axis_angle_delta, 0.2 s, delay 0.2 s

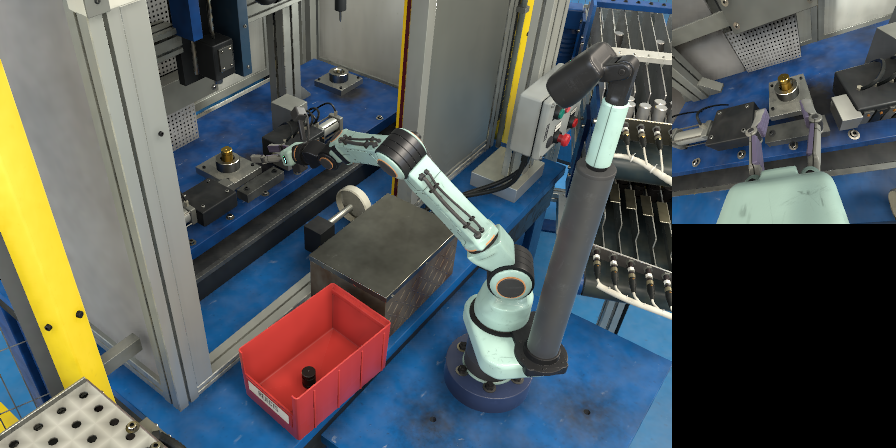R 413 -424 222, 67 -65 -36, -70 -71 0, 42. Camera 391 811 1017, -8 -77 -63, -99 10 0

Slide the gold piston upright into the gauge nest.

done
